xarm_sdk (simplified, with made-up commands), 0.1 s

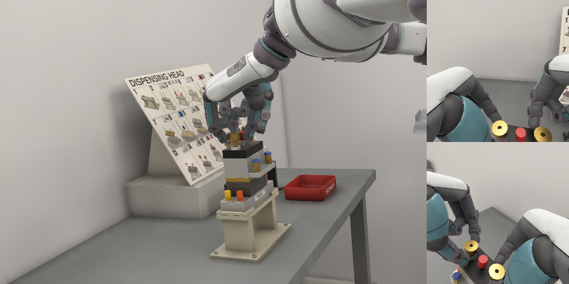R 800 247 233, -24 30 -92, 79 61 -1, 14, tips 21 34 153, 23 83 155, 9 54 92. L 780 319 234, 25 -33 -91, -79 -62 1, 13, tips 21 -35 153, 23 -82 155, 9 -54 92. Camera 199 1113 404, 61 -77 -18, -79 -60 -11
right.set_servo_cartesian([800.3, 247.2, 232.8, -179.5, -22.8, 127.6])
right.set_gripper_position(99)
right.move_thumb(21.2, 34.2, 153.0)
right.move_index(22.8, 82.8, 155.0)
right.move_middle(8.8, 54.1, 92.1)
left.set_servo_cartesian([780.1, 318.8, 234.2, 179.7, -24.7, -51.9])
left.set_gripper_position(94)
left.move_thumb(21.4, -34.5, 153.3)
left.move_index(23.2, -82.2, 155.0)
left.move_middle(8.6, -54.1, 92.1)

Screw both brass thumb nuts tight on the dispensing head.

right.set_servo_cartesian([800.9, 249.0, 232.4, -179.7, -23.3, 143.0])
right.set_gripper_position(66)
right.move_thumb(21.3, 36.1, 153.0)
right.move_index(23.4, 78.5, 154.9)
right.move_middle(8.8, 54.5, 93.0)
left.set_servo_cartesian([780.1, 318.6, 234.2, 180.2, -24.4, -36.8])
left.set_gripper_position(53)
left.move_thumb(21.1, -38.4, 153.4)
left.move_index(23.2, -78.2, 154.4)
left.move_middle(8.5, -54.4, 93.0)
